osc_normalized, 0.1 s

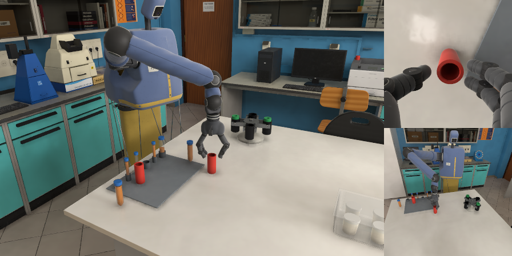R 799 -162 1002, 0 0 -100, -83 -56 0, 55, tips 0 -39 176, 15 39 177, -15 39 177. Base. Camera 1724 -1063 1666, -71 59 -38, 65 76 -2

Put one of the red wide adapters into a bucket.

[0.000, 0.000, 0.000, 0.000, 0.000, 0.000, 0.51, 0.000, 0.029, 0.002, 0.000, -0.028, 0.002, 0.000, -0.027, 0.002, 0.000, 0.000, 0.000]
